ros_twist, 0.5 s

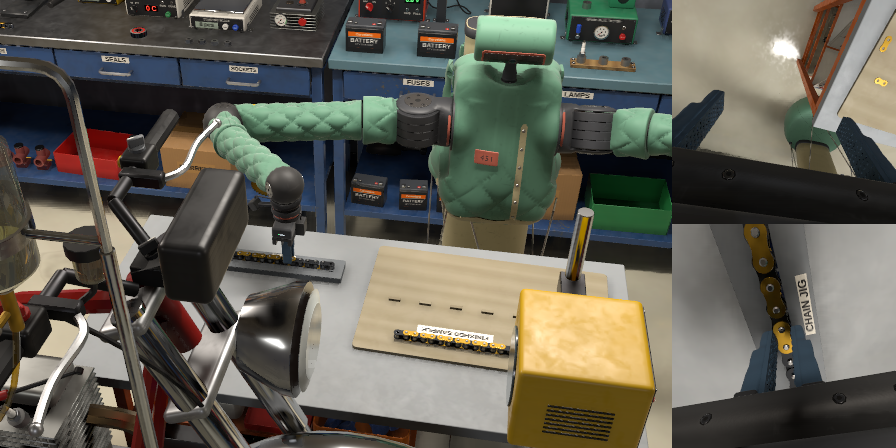R 585 -527 45, 0 0 -100, -100 6 0, 15. L 647 425 279, 0 0 -100, 0 -100 0, 110. Base. Camera 2142 -201 1342, -79 -11 -60, -12 99 -1

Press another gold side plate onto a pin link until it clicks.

right_twist: {linear: {x: 0.000, y: 0.000, z: 0.000}, angular: {x: 0.00, y: 0.00, z: 0.00}}
right_gripper: {position: 0.030}
left_twist: {linear: {x: 0.000, y: 0.000, z: 0.000}, angular: {x: 0.00, y: 0.00, z: 0.00}}
left_gripper: {position: 0.110}
cmd_vel: {linear: {x: 0.000, y: 0.000}, angular: {z: 0.000}}
